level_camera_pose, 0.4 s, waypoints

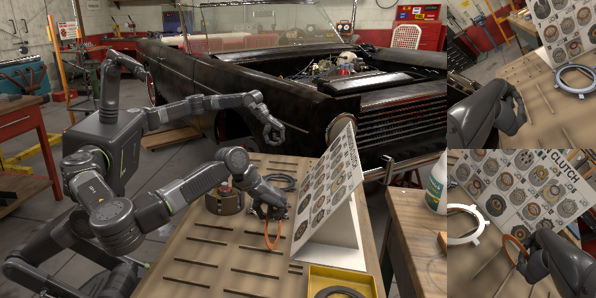R 115 544 750, 0 100 0, 100 0 0, 0, tips 17 43 106, 19 52 107, 6 45 62, -11 43 56, -22 42 51. L 200 548 1278, -6 97 -23, -96 0 27, 0, tips 17 -41 106, 20 -50 107, 7 -44 68, -10 -42 60, -22 -41 54. Base. Camera 642, -1 40 92, 100 3 0
R529636437500600500600500500000t500500500i500500500m500500500r500500500l500500500 L550637570494597477404500527000t500500500i500500500m500500500r500500500l500500500 B500500500

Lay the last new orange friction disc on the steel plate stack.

R527637439t501507496i501494496l501499501 L550637570493597476404500527000t501498499i500501499m500500499r500500499l500500499
